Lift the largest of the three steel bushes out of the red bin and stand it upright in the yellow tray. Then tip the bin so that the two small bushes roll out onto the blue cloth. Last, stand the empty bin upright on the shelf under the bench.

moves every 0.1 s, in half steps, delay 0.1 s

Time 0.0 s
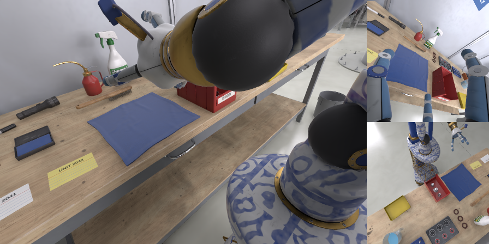C536 R476526344450530581580481556142t500418647i571541647m429541647e579471307

hold
R489498506500498502500t500506500i495497500m505497500
R469494517500494502500t500512500i490494500m510494500
R446490532497488504500t500511500i490494500m510494500
R430486545497484506500t500509499i491495499m509495499
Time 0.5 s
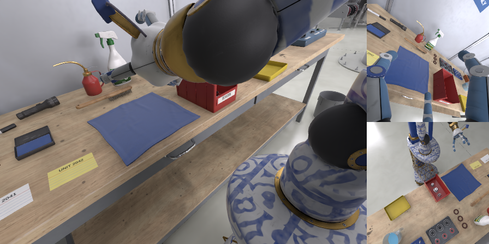C536 R472525346448529580579482558130t500427647i563536647m437536647e577471308

R428486553497482504500t500506500i491495500m509495500
R431488560500480502500t500505500i490495500m510495500
R444490556500482502500t500506500i490494500m510494500
R460494546500486500500t500507500i490494500m510494500
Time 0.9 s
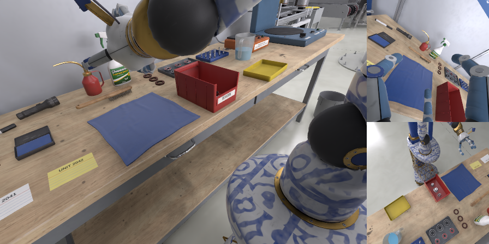C536 R457522357438529573572484568108t500435647i552530647m448530647e571470309

R479496529500490500500t500508500i490494500m510494500
R492498513t500508500i490494500m510494500
Rt500508500i490494500m510494500
Rt500508500i490494500m510494500
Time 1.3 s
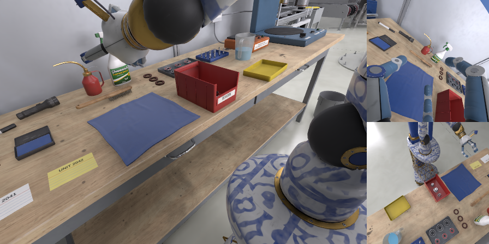C536 R453522362434529569568484572083t500445647i540523647m460523647e568470310

Rt500509500i496497500m504497500
Rt500510500i495497500m505497500
R500498500t500512500
R497496506t500503500i493497499m507497499
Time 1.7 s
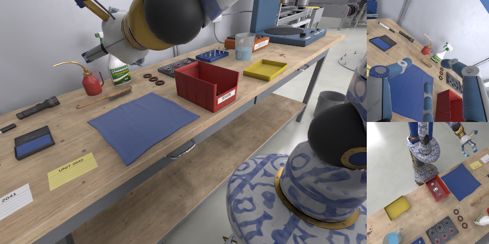C536 R453522362434529569568484572064t500456647i533519647m467519647e568470310

R489492518495498503500t500513496i480489493m520489493
R480486535491494507500t500504500i499500500m501500500
R477478555488492508500t500510498i494496498m506496498
R480472572487488508500t500498502i510506503m490506503
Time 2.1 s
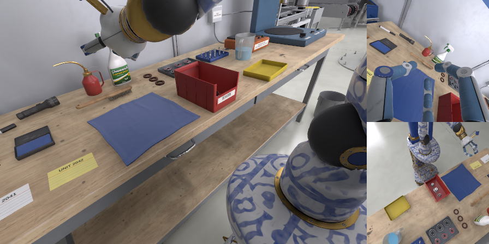C536 R449519368431530566567489574042t500466645i523513645m477513645e567470311

R487472591485486508500e485500504
R504474608486486502500i507504502m493504502e481500507
R530484625485486493500e479500515
R561496632484486487500
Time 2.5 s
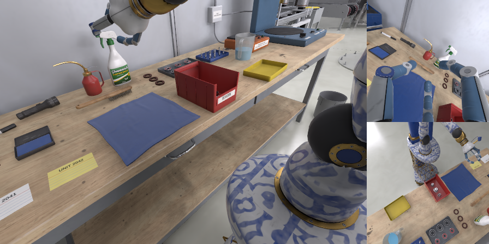C536 R448514387425534556560499580054t500465647i530518647m470518647e563469312

R595514633481490479500
R631534629479494468500
R670568622475498453500
R697612606478498438500
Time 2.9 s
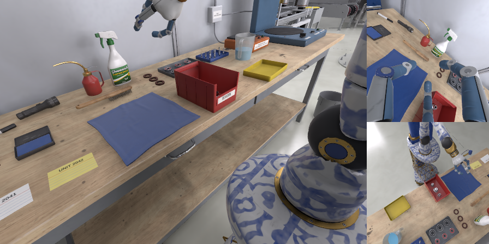C536 R466518411428551547554500584055t500465647i531518647m469518647e560470319

R689642580483494430500
R654644552489486433500e487514569
R615624529493482442500
R581592515497482457500
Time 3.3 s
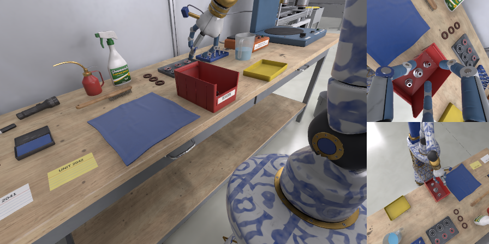C536 R505545428457583535547487587055t500465647i531518647m469518647e557472331

R546556506499488471500
R518524503
R504506501499498496500
hold
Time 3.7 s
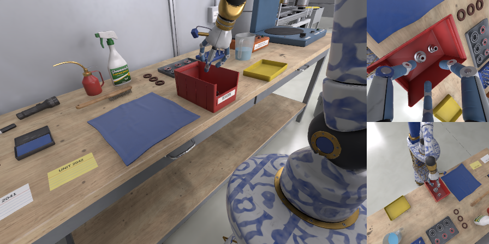C536 R517559431473591531536480591055t500465647i531518647m469518647e555473338

hold
hold
hold
R495520503
R492542509
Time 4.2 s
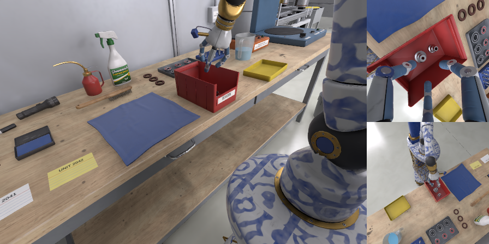C536 R517559431473591530535480592055t500465647i531518647m469518647e555474338

R488564514502500500500
R487578516
R489580514
R492572513
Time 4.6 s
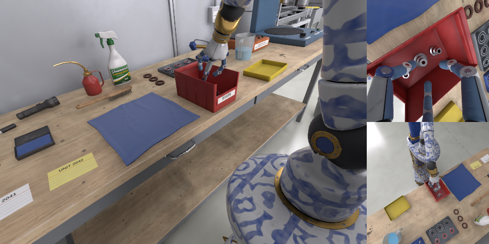C536 R515571433473591531535480591055t500465647i531518647m469518647e552476345

R495556507
R498544502
R500532500
R500526500
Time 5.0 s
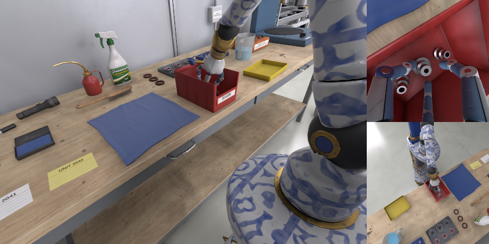C536 R514584435473591531535479591055t500465647i531518647m469518647e550480352

R500516500
R500508500
hold
hold
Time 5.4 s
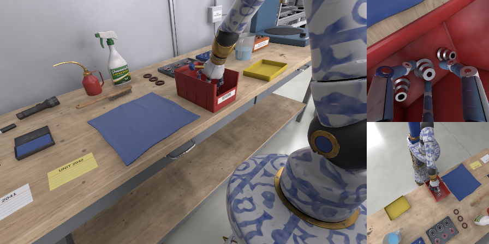C536 R514588435473591531535479591055t500465647i531518647m469518647e550481354

hold
R502504500498498500500t500506500i495497500m505497500
R502508500t500512500i490494500m510494500
Rt500513500i489494500m511494500
Rt500512500i489494500m511494500
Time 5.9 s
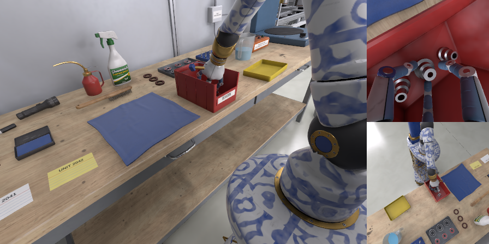C536 R514589435473592530534480592045t500470647i527516647m473516647e550482355

Rt500508497i490494496m510494496
Rt500515492i479487488m519489489
Rt500519490i475485484m523486485
Rt500517491i478487486m521488487
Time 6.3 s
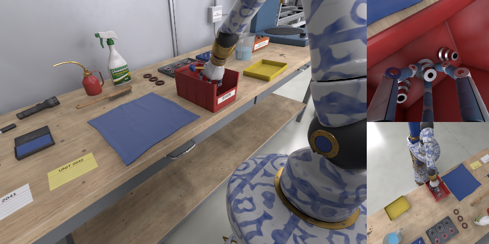C536 R514589435473592530534480592030t500477647i521512647m480511646e550482355

Rt500520490i476486485m523487485
Ri475485484m524486484
R500494500t500521489
R502476500
